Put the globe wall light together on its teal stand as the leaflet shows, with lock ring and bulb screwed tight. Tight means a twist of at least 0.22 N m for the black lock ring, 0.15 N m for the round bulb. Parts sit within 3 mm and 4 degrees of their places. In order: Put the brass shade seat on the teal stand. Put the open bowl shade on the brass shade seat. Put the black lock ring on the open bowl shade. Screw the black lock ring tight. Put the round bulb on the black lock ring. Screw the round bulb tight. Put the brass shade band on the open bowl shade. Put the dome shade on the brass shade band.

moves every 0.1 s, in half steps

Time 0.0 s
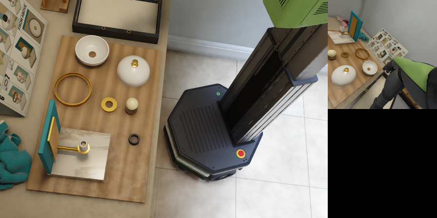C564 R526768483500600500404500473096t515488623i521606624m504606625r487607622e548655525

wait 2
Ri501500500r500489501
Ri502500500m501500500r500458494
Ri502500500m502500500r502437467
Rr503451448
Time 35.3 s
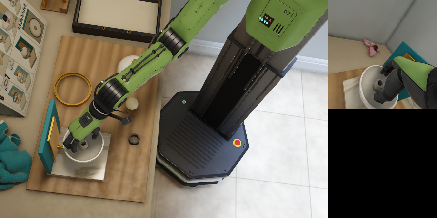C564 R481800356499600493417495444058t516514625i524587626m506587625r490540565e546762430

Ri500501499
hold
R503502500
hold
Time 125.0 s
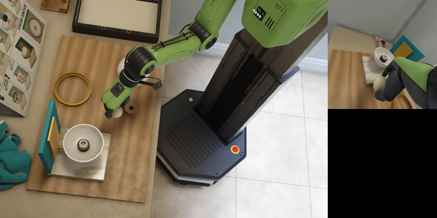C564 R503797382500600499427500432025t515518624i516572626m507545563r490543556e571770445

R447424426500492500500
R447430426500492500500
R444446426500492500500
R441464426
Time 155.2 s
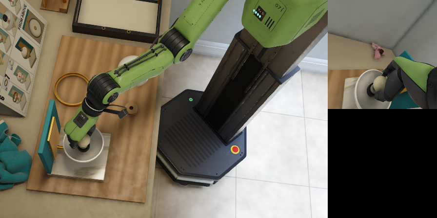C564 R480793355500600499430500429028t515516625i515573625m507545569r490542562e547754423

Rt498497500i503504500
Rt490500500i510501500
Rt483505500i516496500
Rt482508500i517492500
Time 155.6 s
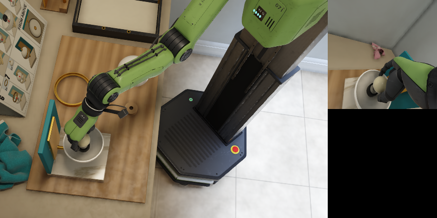C564 R479793355500600499430500429028t501516625i529573626m507545569r490542562e547754423

Rt489509500i510491500
Rt498510500i501491499
Rt506512500i495489498
Rt508511500i494489498
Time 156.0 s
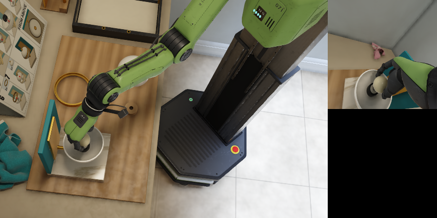C564 R479793355500600499430500429014t496525625i534564625m507545569r490542562e547754423

Rt509507500i494492498
Rt509506500
Rt510505500i492494498
Rt512506500i492494498
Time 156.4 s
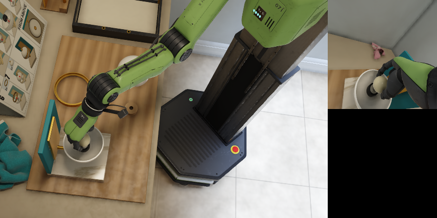C564 R479793355500600499430500429018t499522625i530566626m507545569r490542562e547754423

Rt513506499i491494498
Rt514507499i491493498
Rt513508498i491493497
Rt512509498i493492497
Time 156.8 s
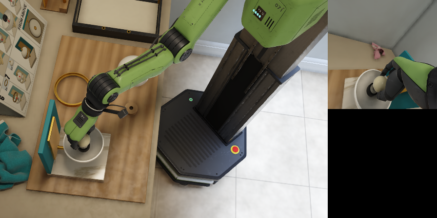C564 R479793355500600499430500429024t510518625i519570625m507545569r490542562e547754423

Ri495491498
Rt504498500i497502500
Rt502496500i499505500
Rt500496500i501505500
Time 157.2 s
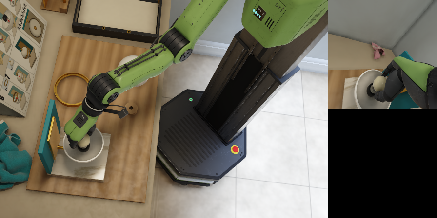C564 R479793355500600499430499429029t515515625i515574625m507545569r490542562e547754423

Rt494498500i507502500
Rt485502500i514498500
Rt482507500i518493500
Rt486509500i513492500
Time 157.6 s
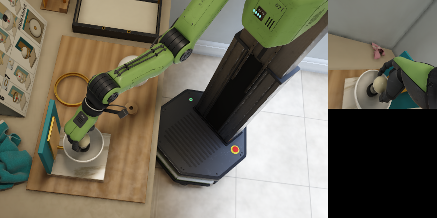C564 R479793355500600499430500429025t498518625i533571625m507545569r490542562e547754423

R501502501t495510500i505492500
Rt503511500i497490499
Rt507512500i494489498
Rt509507500
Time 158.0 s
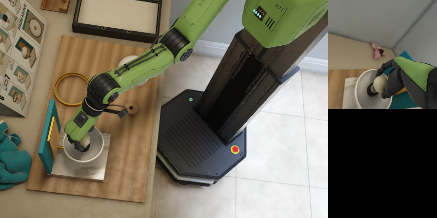C564 R480793355500600499430500429014t496526625i534564625m507545569r490542562e547754423

Ri494492498
Rt510505500i493493498
Rt511505500i492494498
Rt512505499i491494497
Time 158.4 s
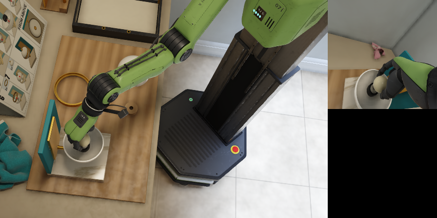C564 R480793355500600499430500429019t501522625i529567626m507545569r490542562e547754423

Rt513506499i491494498
R500498500t513507498i491493497
Rt512509499i492492498
Rt510510498i494491498
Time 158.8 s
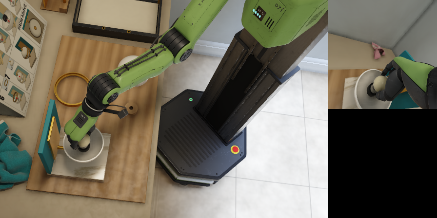C564 R479793355500600499430500429024t512518625i518570625m507545569r490542562e547754423

Rt504499500i495502500
Rt502496500i498504500
Rt501495500i500505500
Rt496497500i504503500
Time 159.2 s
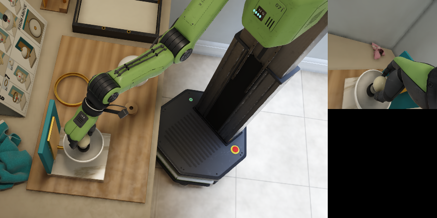C564 R480793355500600499430500429031t515514625i516575625m507545569r490542562e547754423

Rt488501500i511500500
Rt482506500i517495500
R500502500t483509500i516492500
Rt491509500i508492500
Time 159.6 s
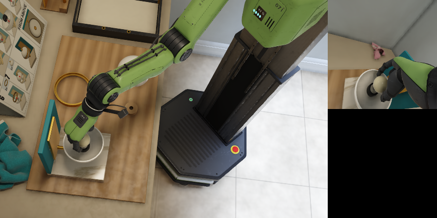C564 R479793355500600499430500429022t495520625i535569626m507545569r490542562e547754423

Rt500510500i500490499
Rt507511500i495489498
Rt508511500i494490498
Rt509507500i494492498
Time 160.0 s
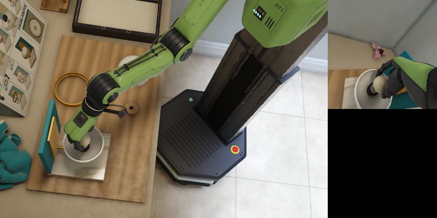C564 R479793355500600499430500429014t496526625i534564626m507545569r490542562e547754423

Rt509505500i493493498
Rt511505500i492494498
Rt512505499i492494497
Rt513506499i491494497
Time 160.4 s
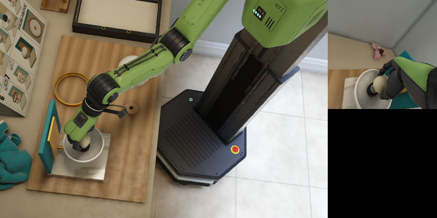C564 R479793355500600499430500429020t502521624i527568625m507545569r490542562e547754423

R501498501500500500500t513507499i491493498
Rt513508499i492492498
Rt511509498i493491498
Rt509510498
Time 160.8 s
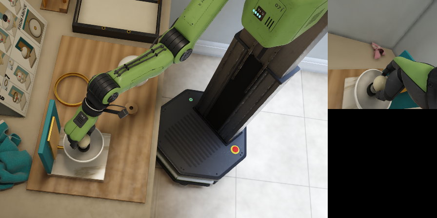C564 R479793355500600499430500429024t513519625i516570625m507545569r490542562e547754423

Rt503497500i497503500
Rt502495500i500505500
Rt498495500i502505500
Rt492498500i509502500
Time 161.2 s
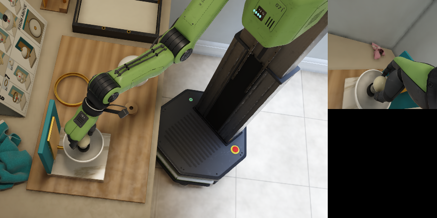C564 R480793355500600499430500429031t514514625i516575625m507545569r490542562e547754423

R500502500t484503500i516497500
Rt482508500i518492500
Rt487509500i511491500
Rt497510499i503491499
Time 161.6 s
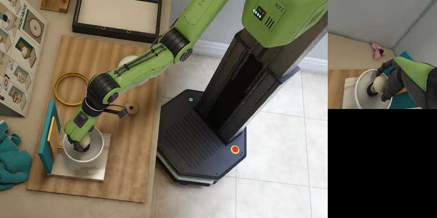C564 R480793355500600499430500429020t494521625i535567626m507545569r490542562e547754423

Rt504511500i496490499
Rt508511500i494489498
Rt509507500i494492498
Rt509506500i494493498
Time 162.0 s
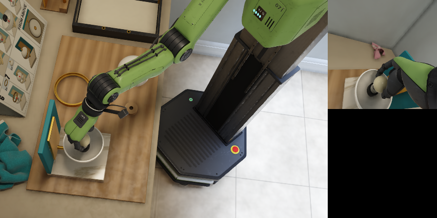C564 R480793355500600499430500429015t497525624i533564625m507545569r490542562e547754423

Rt510505500i493494498
Rt511505500i492494498
Rt512506499i491494497
Rt513507499i491494498
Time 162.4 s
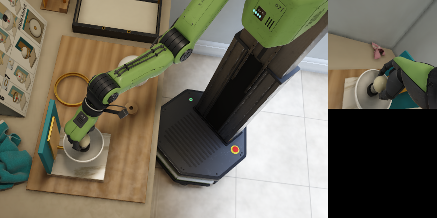C564 R480793355500600499430500429021t504520625i526568625m507545569r490542562e547754423

Rt513508499i491493498
Rt512509498i492492498
Rt510510498i494491498
Rt504499500i496502500
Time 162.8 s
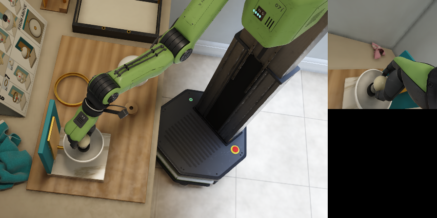C564 R480794355500600499430500429025t514518625i515571625m507545569r490542562e547754423

Rt502496500i499505500
Rt500495500
Rt495497500i506503500
Rt487501500i513499500
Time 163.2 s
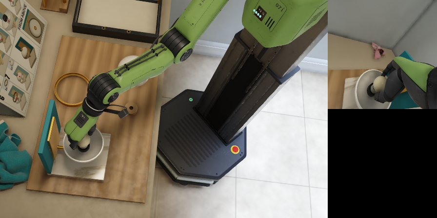C564 R480793355500600499430500429032t512513625i519575626m507545569r490542562e547754423

Rt482506500i518494500
Rt484509499i515492500
Rt492510499i506491499
R500500500t501511500i498490499
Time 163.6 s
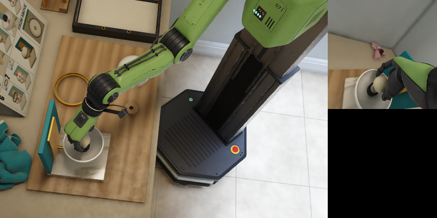C564 R480793355500600499430500429017t494523624i535566625m507545569r490542562e547754423

Rt507511500i494489498
Rt509507501
Ri494492498
Rt510505500i493493498
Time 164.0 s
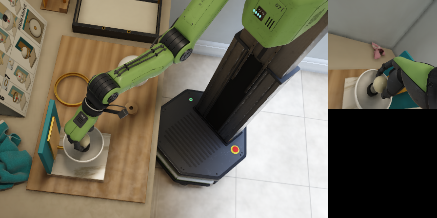C564 R480793355500600499430500429015t497525625i533565626m507545569r490542562e547754423

Rt511505500i492494498
Rt512505499i491494497
Rt513506499i491494498
Rt513507499i491493498
